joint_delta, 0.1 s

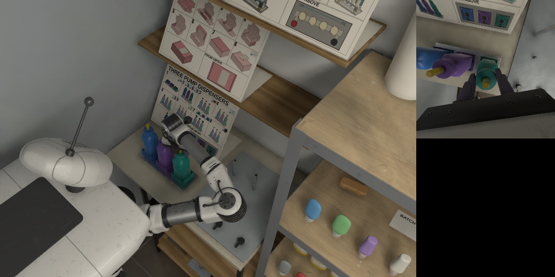R joints 52 103 -77 130 -81 84 -125, 620 112 184, 18 9 -98, 42 -91 -1, 42. Torso joints 591. Base. Camera 5 -603 1423, 46 43 -78, 67 -74 -1

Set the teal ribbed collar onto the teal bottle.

R500499498501499499501510
